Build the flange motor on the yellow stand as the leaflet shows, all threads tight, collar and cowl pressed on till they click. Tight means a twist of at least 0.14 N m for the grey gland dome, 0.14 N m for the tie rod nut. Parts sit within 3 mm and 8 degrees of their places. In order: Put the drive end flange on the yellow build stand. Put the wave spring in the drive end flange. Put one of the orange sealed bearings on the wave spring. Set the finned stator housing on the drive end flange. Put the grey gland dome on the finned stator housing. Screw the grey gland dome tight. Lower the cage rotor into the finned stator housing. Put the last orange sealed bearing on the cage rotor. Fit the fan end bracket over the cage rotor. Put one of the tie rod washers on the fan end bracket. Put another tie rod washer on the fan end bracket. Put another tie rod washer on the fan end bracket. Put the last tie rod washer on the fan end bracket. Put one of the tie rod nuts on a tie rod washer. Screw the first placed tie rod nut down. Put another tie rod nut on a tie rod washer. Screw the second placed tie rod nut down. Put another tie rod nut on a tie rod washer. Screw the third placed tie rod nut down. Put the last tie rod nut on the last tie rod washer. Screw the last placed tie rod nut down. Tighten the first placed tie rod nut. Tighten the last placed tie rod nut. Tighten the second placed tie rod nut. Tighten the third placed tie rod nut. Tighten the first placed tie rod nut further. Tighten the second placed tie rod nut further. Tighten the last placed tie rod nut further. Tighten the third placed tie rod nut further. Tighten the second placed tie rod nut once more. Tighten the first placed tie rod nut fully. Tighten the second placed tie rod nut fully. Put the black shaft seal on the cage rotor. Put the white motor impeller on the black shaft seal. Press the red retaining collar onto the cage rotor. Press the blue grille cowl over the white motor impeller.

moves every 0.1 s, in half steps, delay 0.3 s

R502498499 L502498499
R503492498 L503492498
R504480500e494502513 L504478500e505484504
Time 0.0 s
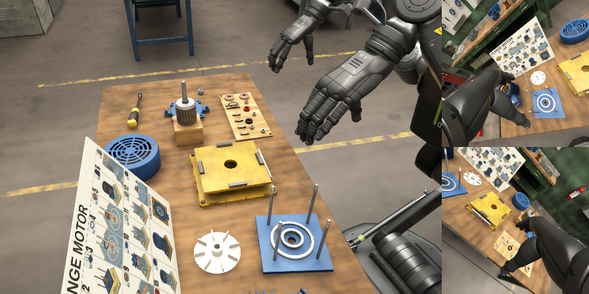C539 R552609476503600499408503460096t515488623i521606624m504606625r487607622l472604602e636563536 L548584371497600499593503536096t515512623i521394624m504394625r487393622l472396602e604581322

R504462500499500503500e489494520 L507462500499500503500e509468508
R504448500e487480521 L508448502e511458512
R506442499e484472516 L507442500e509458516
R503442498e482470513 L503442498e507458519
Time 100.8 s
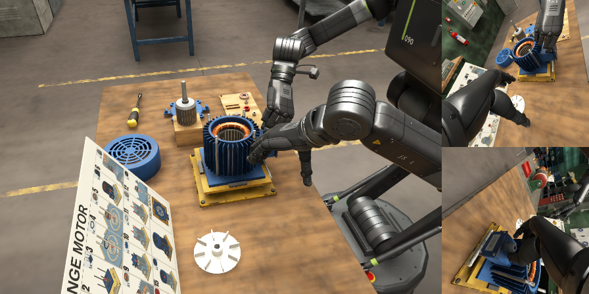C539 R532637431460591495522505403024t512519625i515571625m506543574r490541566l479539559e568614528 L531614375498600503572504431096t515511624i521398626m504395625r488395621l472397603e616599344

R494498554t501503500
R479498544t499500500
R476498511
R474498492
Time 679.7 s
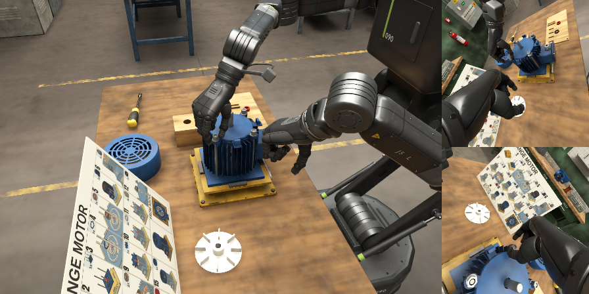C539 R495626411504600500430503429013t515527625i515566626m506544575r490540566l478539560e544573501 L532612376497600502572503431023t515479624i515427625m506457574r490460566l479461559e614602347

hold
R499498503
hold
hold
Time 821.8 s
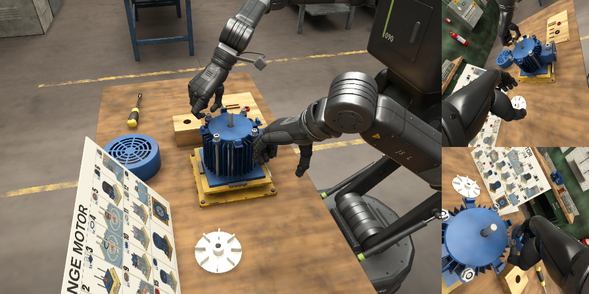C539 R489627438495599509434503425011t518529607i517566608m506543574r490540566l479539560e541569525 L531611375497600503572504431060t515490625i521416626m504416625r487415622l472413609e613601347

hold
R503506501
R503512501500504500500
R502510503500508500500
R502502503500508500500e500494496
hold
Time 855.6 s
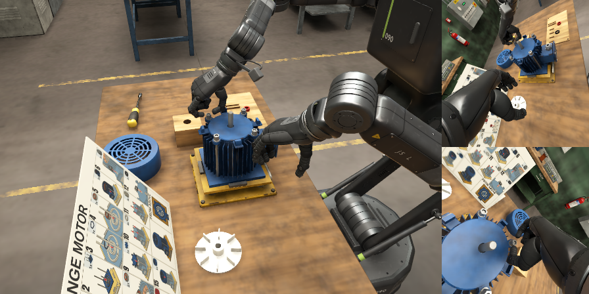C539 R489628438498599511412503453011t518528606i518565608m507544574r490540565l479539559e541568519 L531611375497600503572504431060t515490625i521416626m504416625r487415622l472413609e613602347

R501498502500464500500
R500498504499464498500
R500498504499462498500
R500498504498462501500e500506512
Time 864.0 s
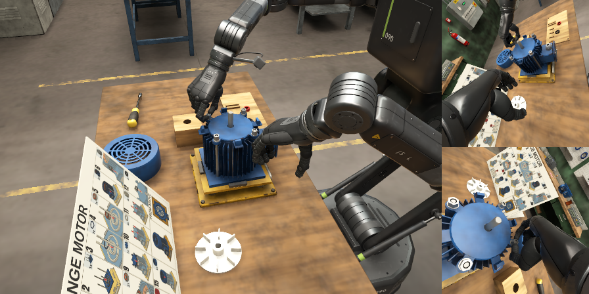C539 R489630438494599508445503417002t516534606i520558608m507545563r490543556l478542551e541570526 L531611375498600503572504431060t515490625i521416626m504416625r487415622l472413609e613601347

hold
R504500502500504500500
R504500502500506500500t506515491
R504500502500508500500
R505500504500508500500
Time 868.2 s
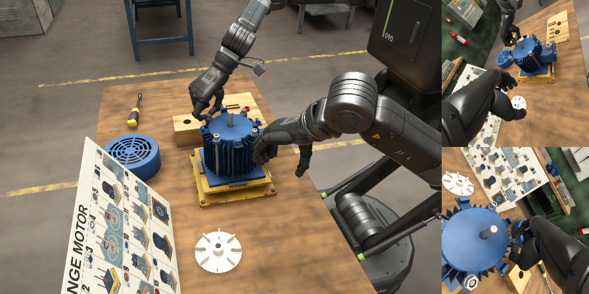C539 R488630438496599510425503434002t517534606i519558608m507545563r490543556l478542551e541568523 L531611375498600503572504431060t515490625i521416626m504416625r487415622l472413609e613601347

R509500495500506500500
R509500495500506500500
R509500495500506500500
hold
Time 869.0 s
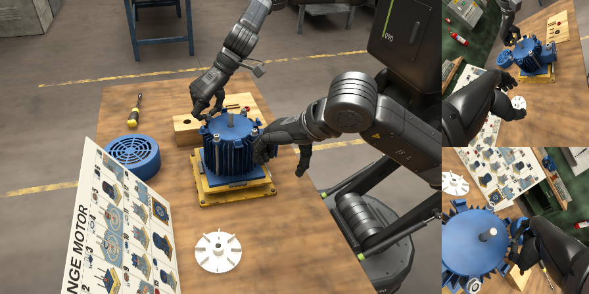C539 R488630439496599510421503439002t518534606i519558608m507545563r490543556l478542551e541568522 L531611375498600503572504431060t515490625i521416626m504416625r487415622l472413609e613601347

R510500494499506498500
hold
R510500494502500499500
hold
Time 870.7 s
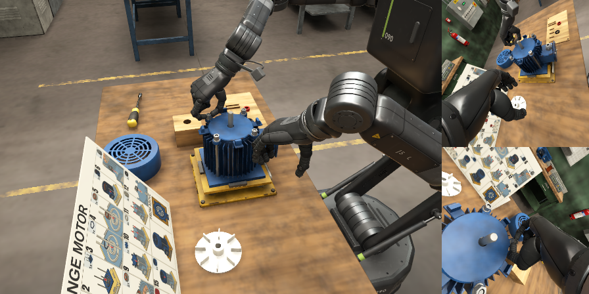C539 R489630438497599510416503446002t521534606i519559609m507545563r490543556l478542551e541568520 L531611375498600503572504431060t515490625i521416626m504416625r487415622l472413609e613601347

R502490503498494501500t500496500i500503499
R499488503t498496500i499505499m500499504r500500503l500500502
R499486503i499504500m500500506r500499504l501498505
R500490500t497499500m500500506r500498507l500499503
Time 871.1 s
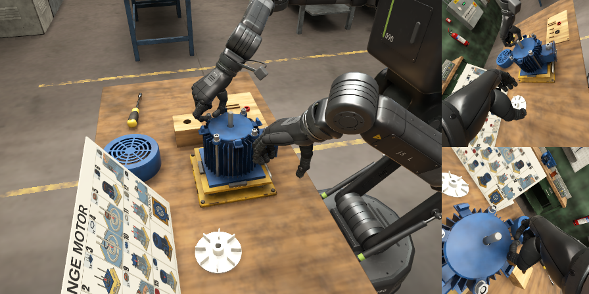C539 R490629437497599510419503441006t521532606i519561608m507545563r490543556l478542551e541568521 L532611375497600503572504431060t515490625i521416626m504416625r487415622l472413609e613601347

Rm499500506r500499504l501498505
Rm499499505r500500503
Rr500500502l501499504
R502498503500498500500m500500502l500500502
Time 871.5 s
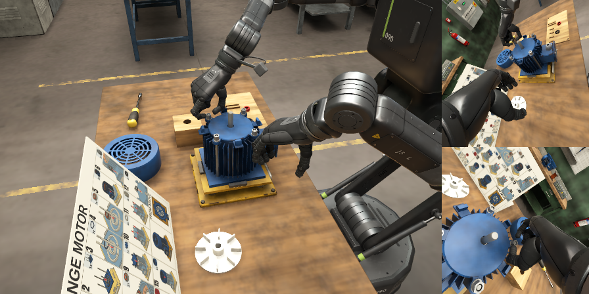C539 R490628437497599510420503440011t519529606i518565608m507544569r490542560l478540555e541567521 L531611375498600503572504431060t515490625i521416626m504416625r487415622l472413609e613601347

R502498503500488500500r500500502
R502498503500476500500r500499501l500500501e500498512
R500498504500466500500r500499501
R500496504500462500500r500499501
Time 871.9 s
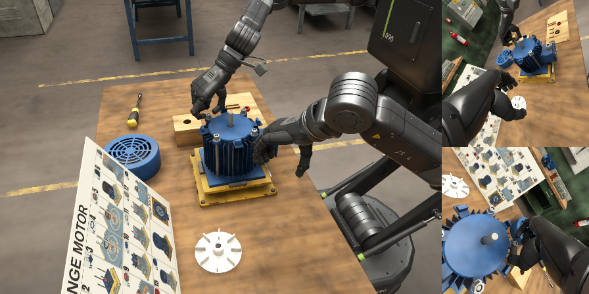C539 R490628437497599510421503439010t518529606i518565608m506543574r490541564l479539559e541568521 L531611375498600503572504431060t515490625i521416626m504416625r487415622l472413609e613601347

R499498503498460501500
R499496503498460501500
R499498503500460500500
R499496503500460500500
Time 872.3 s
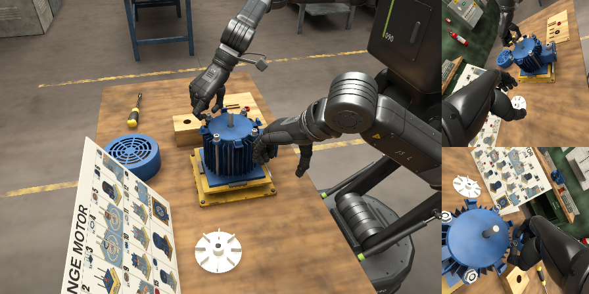C539 R490628437495599509434504425011t518529606i518565608m506544574r490540566l479539560e541568524 L531611375497600503572504431060t515490625i521416626m504416625r487415622l472413609e613601347

R499498503500466500500
R499500503500472500500
R501498502498484501500
hold
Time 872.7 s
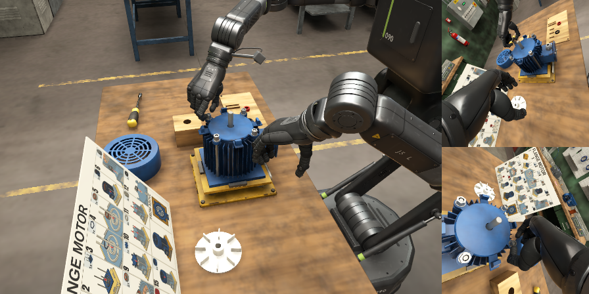C539 R489627437492599507461503408011t518529606i518565608m506544574r490540566l479539560e541572526 L531611375497600503572504431060t515490625i521416626m504416625r487415622l472413609e613601347

R502498503500498500500
R502498503
hold
R501498502
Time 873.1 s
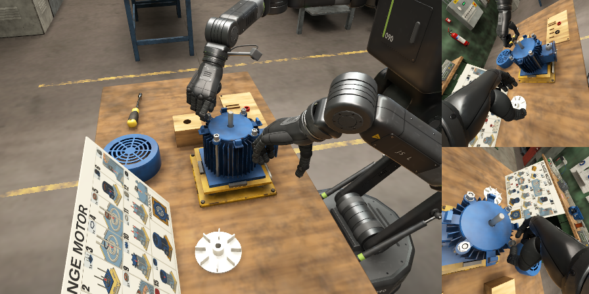C539 R489627437491599506470503405011t518529606i518565608m506544574r490540566l479539560e541573526 L531611375498600503572504431060t515490625i521416626m504416625r487415622l472413609e613601347

R501506502500504500500
R502512503
R502510503500504500500
R501502502500504500500e501494497
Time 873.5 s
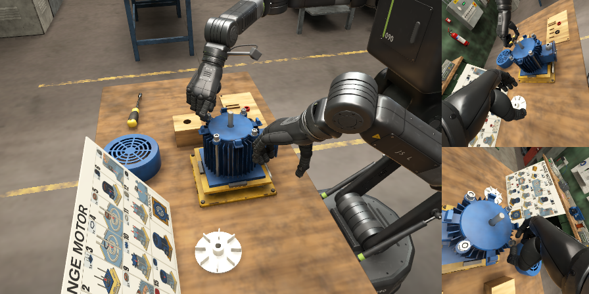C539 R489628437491599506470503405011t518529606i518565608m506544574r490540566l479539560e541573526 L531611375498600503572504431060t515490625i521416626m504416625r487415622l472413609e613601347

R503498501498504501500
hold
hold
hold
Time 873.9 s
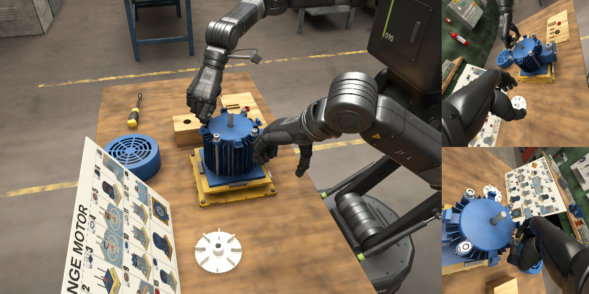C539 R489629437491599506468503405011t518529606i518565608m506544574r490540566l479539560e541573526 L531611375497600503572504431060t515490625i521416626m504416625r487415622l472413609e613601347

hold
Rt500505500i500495500
hold
R501498502500502500500i500495500
Rt500499500i500499499
R501496502500502500500t500500499i501498498m500500499r500500499l500500499
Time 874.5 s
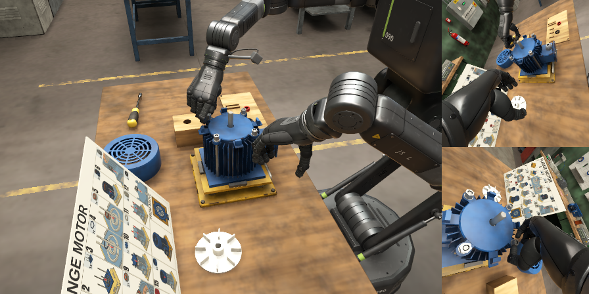C539 R489630437491599506467503406007t518531606i518563608m506544574r490540566l479539560e541573526 L531611375498600503572504431060t515490625i521416626m504416625r487415622l472413609e613601347

Rt500502498i501497498m500500497r500500497l500500497
Rl501500497
Rt500504498i500496499m500500497r500500497
Rt500504499m500500497r500500497l501501498
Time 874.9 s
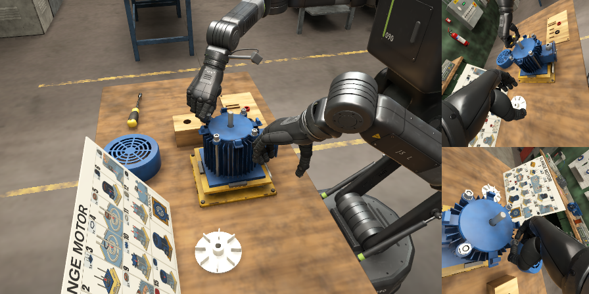C539 R489630437492599506466503406004t518532606i519559607m506544573r490540565l479539559e541573526 L531611375498600503572504431060t515490625i521416626m504416625r487415622l472413609e613601347

Rm500500497l501500498
R501498502500502500500t500505499i501495499m500500497r500500497l500500498
R502498503500506500500t500507497i501494497m500500497r500500497l500500498
R502500503500510500500m500500497l500500498
R502500503500512500500t501508496i501492496m500500497r500501498l500501498
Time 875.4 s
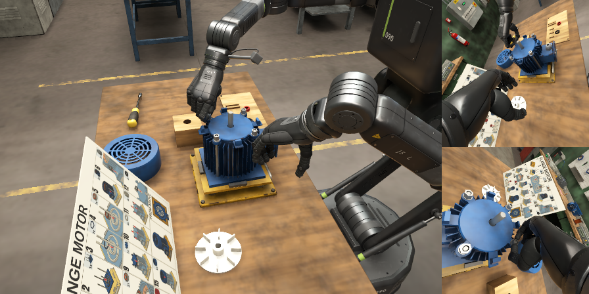C539 R489630437492599506466503406002t518533606i518558607m506544569r490540561l479540556e541573526 L531611375497600503572504431060t515490625i521416626m504416625r487415622l472413609e613601347

R502498503500512500500l500501498
Rt501507497i501494498m500501498r499501498
Rt501504498i501496498r499501499l500501499
Ri501496499
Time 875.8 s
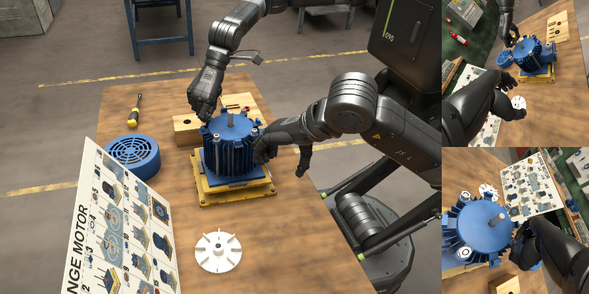C539 R489630437492599506461503408002t517534606i518558607m506544565r491540558l479540553e541572526 L531611375498600503572504431060t515490625i521416626m504416625r487415622l472413609e613601347

Rt501503499m500500501r500501500
Rt501504498i501495498l500500501
R503500501500506500500t501505498r500501500l501500500
R503500501500510500500m500500499l500500499
R503500501500512500500t501506497i500494497r500501499
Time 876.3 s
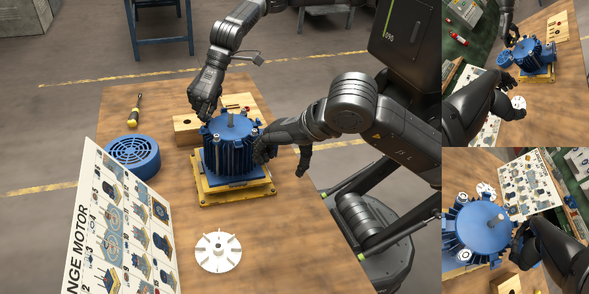C539 R489629437492599507458503409003t517534606i519558608m506545564r490542557l478541552e541572526 L531611375498600503572504431060t515490625i521416626m504416625r487415622l472413609e613601347

R503498501500512500500t502507497i501493497
Rt502508496i501492496
Rt502509495i502491495
Rt502511495i502490494
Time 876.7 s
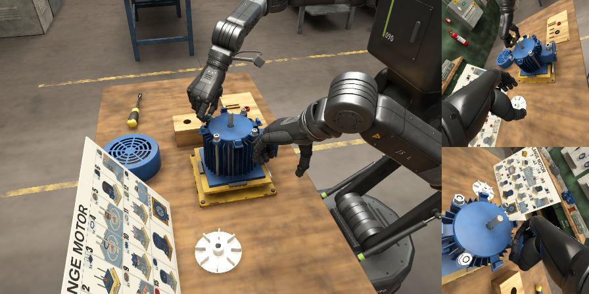C539 R489630437493599507451503413003t517534606i518558608m506545563r490543556l478541551e541571526 L531611375497600503572504431060t515490625i521416626m504416625r487415622l472413609e613601347

Rt502512494i502489493
hold
Rt503514493i503487492
R503498501500504500500t503515492i503486491
R504500500500508500500
R504500500500510500500
R504500500502510499500i503485491
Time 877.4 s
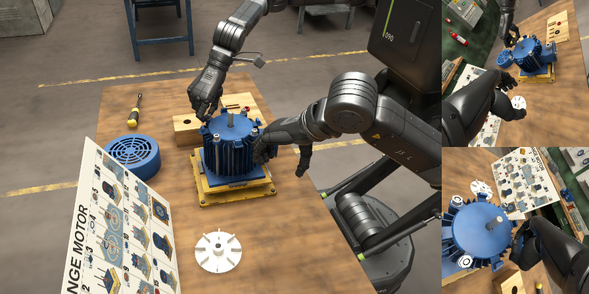C539 R489630437493599507449503414002t516534606i518558608m506545563r490543556l478541551e541571526 L531611375498600503572504431060t515490625i521416626m504416625r487415622l472413609e613601347

hold
hold
hold
R503500501500504500500t505517491
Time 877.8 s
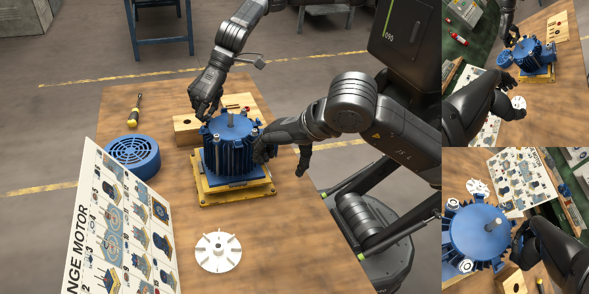C539 R489630437493599508444503417002t516534606i518558607m506545563r490543556l478541551e541570525 L531611375498600503572504431060t515490625i521416626m504416625r487415622l472413609e613601347

R502500499500506500500t505517490i504484490
R502500499500508500500t505518490
R504500500500508500500
hold
hold
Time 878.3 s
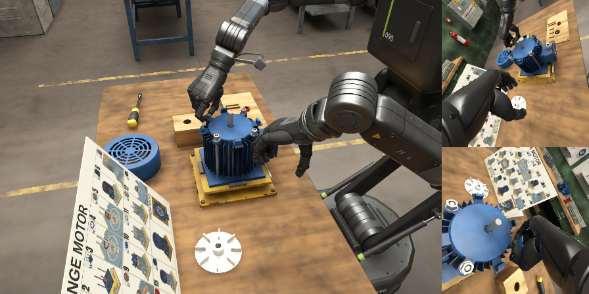C539 R489630437494599508443503418002t515534606i518558608m506545563r490543556l478541551e541570525 L531611375498600503572504431060t515490625i521416626m504416625r487415622l472413609e613601347

hold
R503502501500504500500t506519489i504483489e499494494
R503502501500508500500
R504502500502508499500i504482488
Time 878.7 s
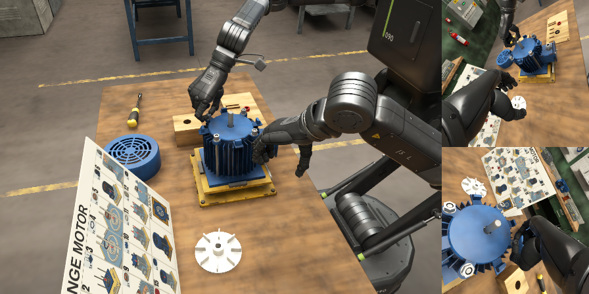C539 R489630437494599508440503420003t515534606i518558608m506545563r490543556l478541551e541570525 L531611375498600503572504431060t515490625i521416626m504416625r487415622l472413609e613601347

R503502498502508499500
hold
hold
hold
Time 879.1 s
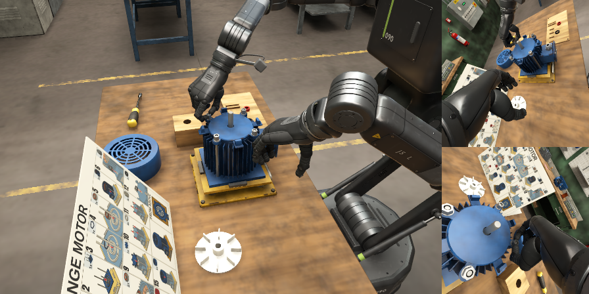C539 R489630437494599509437503422003t515534607i518558608m506545563r490543556l478541551e541569524 L531611375497600503572504431060t515490625i521416626m504416625r487415622l472413609e613601347

R504502500500504500500
R504502500500506500500
R504502500500508500500
R504502500500508500500
Rt508520488
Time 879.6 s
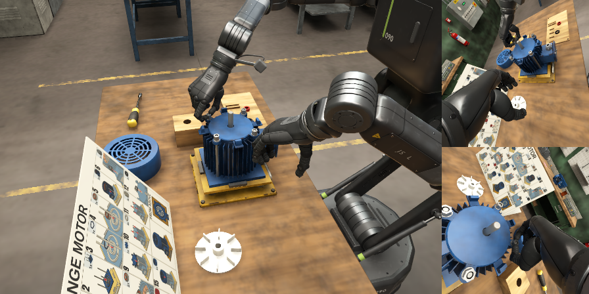C539 R489630437495599509435503424003t515534607i519558608m506545563r490543556l478541551e541568524 L531611375497600503572504431060t515490625i521416626m504416625r487415622l472413609e613601347

hold
hold
R504502500502504499500
R504502500502508499500
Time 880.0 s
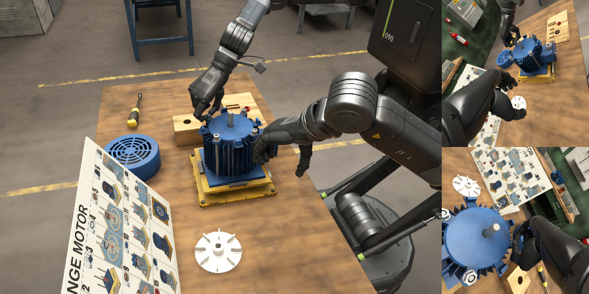C539 R489630437495599508432503427003t515534607i519558608m506545563r490543556l478541551e541568523 L531611375497600503572504431060t515490625i521416626m504416625r487415622l472413609e613601347

R504502500500508500500
R503500498500508500500
hold
hold
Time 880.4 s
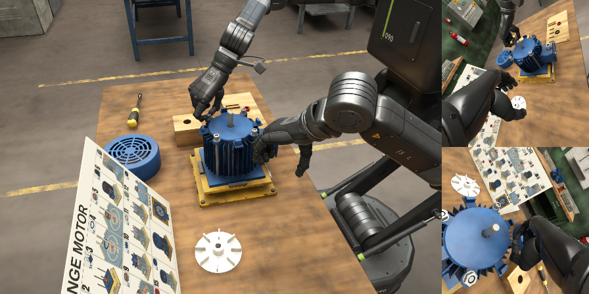C539 R489630438495599509430503428003t515534607i519558608m506545563r490543556l478541551e541568523 L531611375498600503572504431060t515490625i521416626m504416625r487415622l472413609e613601347

hold
R506502499500504500500
R506502499500506500500
R505502497500508500500
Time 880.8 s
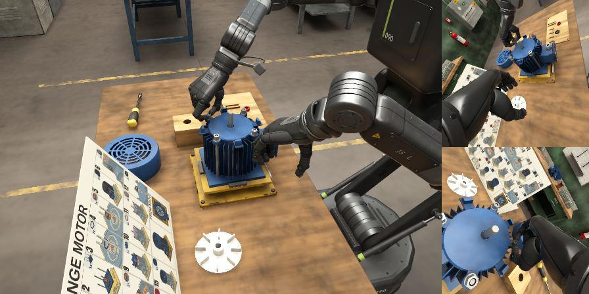C539 R489630438495599509428503431003t515534607i519558608m506545563r490543556l478541551e541568523 L531611375498600503572504431060t515490625i521416626m504416625r487415622l472413609e613601347

R505502497500508500500
hold
hold
R505502497502504499500
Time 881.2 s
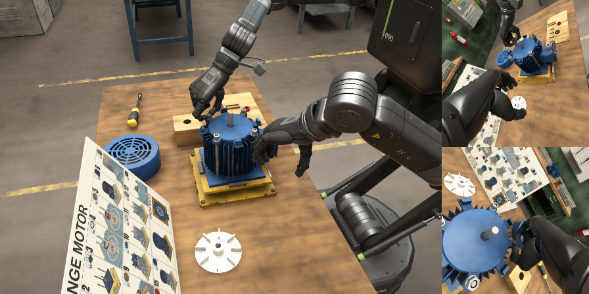C539 R489630438496599509425503433003t515534607i519558608m506545563r490543556l478541551e541568522 L531611375498600503572504431060t515490625i521416626m504416625r487415622l472413609e613601347

R507502496500506500500
R508502498500508500500
R508502498500508500500
hold
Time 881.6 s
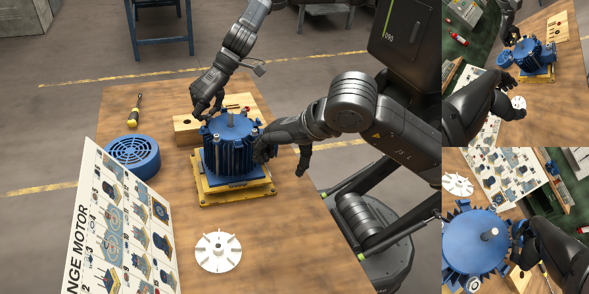C539 R489630438496599509424503435003t515534607i519558608m506545563r490543556l478541551e541568522 L531611375498600503572504431060t515490625i521416626m504416625r487415622l472413609e613601347

hold
R507502496502504499500
R507502496502506499500t509520488i504483489
R507502496500508500500
